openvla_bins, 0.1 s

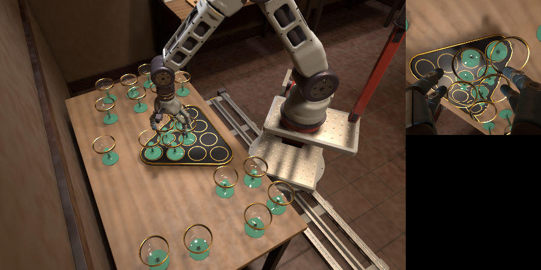R -122 -34 1066, 2 66 75, -97 -17 17, 103, tips 19 -60 147, 18 59 147, -18 59 147, -18 -59 147. Base. Camera 927, -2 -67 -75

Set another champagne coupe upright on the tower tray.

127 141 116 129 133 133 210 128 128 128 128 128 128 128 128 128 128 128 128 128 128 128
